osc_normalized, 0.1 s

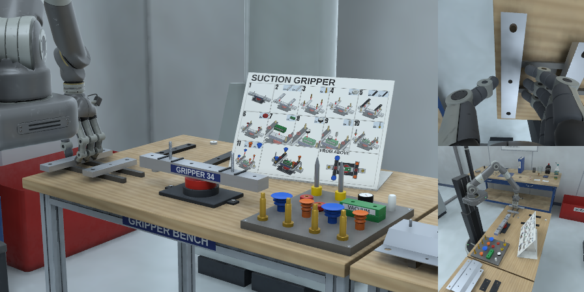R 449 409 44, 0 0 -100, 16 -99 0, 51, tips 0 -38 176, 30 36 178, 0 36 178, -30 36 178. Base. Camera -641 -1367 555, 66 71 -24, 73 -68 -1

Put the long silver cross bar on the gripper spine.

[-0.001, -0.001, -0.007, 0.000, 0.000, 0.000, 0.32, 0.000, 0.000, 0.000, 0.000, 0.000, 0.000, 0.000, 0.000, 0.000, 0.000, 0.000, 0.000, 0.000, 0.000, 0.000]
